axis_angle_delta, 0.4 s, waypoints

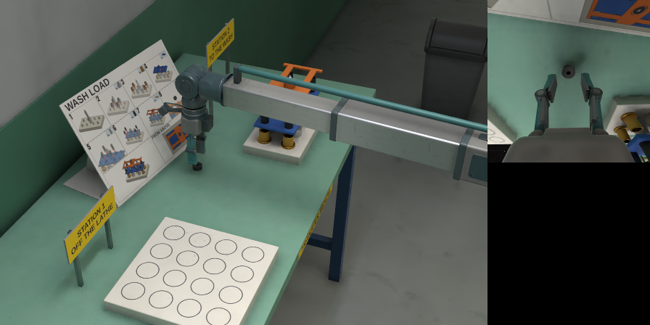R 1031 -196 23, 0 0 -100, -9 -100 0, 43. Base. Camera 464 1264 1138, 23 -77 -59, -96 -28 0

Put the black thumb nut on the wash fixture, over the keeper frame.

position: 0.0 0.0 -3.5
base: 0.0 0.0 0.0
